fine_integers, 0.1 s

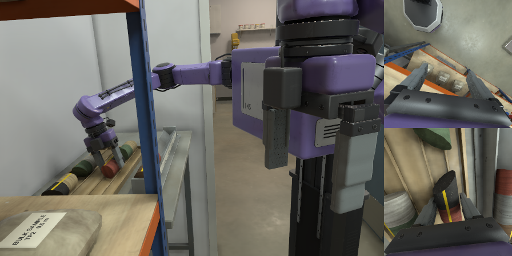R 517 -311 36, -24 10 -97, -88 40 26, 57. L 329 401 270, 0 0 -100, 0 100 0, 94. Base. Camera 527 618 403, -30 -91 -27, -94 33 -5
51693,-31068,3560,16153,-24973,-3171,5670,32890,40066,27001,1,31414,-3,9400,0,0,0

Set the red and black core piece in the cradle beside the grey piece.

51701,-31062,3549,16142,-24977,-3150,4370,32919,40057,27008,3,31414,2,9400,-6,0,0
